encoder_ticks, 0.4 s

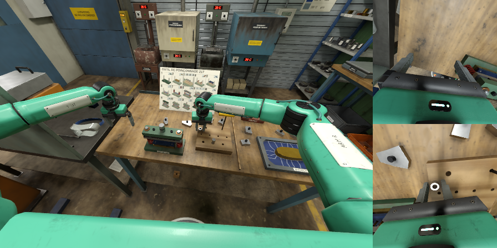R joints 83 19 -99 79 -94 78 -119, 649 -54 48, 0 0 -100, 0 -100 0, 33. L joints 88 60 -95 95 -92 83 -141, 602 391 116, 0 -1 -100, 7 -100 1, 110. Torso joints 685. Base. Head 3 46. Camera 135 6 617, 69 3 -72, 5 -100 0
2994,2264,926,2943,976,2935,693,33,3044,2730,964,3129,1006,2987,448,110,685,0,0,2048,2081,2568

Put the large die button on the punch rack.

3019,2279,941,2966,995,2957,724,38,3045,2731,964,3132,1006,2988,449,110,685,0,0,2048,2082,2568
